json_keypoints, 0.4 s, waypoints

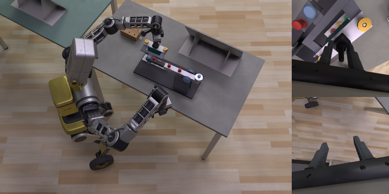R 379 -360 430, 0 0 -100, 100 0 0, 59. L 582 175 252, 0 1 -100, 27 96 1, 32. Base. Camera 117 -895 1826, 15 42 -90, 93 -36 -1
{"right": {"points": [378.8, -359.9, 549.5, 339.5, -359.6, 429.4, 418.9, -359.8, 429.6]}, "left": {"points": [582.2, 174.3, 372.4, 589.3, 200.1, 252.6, 575.4, 150.2, 252.2]}, "base": [0.0, 0.0, 0.000]}

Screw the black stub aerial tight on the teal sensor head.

{"right": {"points": [379.5, -358.6, 549.5, 340.1, -358.6, 429.4, 419.6, -358.7, 429.6]}, "left": {"points": [581.8, 173.5, 373.3, 586.1, 199.8, 253.5, 578.4, 148.4, 253.2]}, "base": [0.1, 0.0, 0.000]}
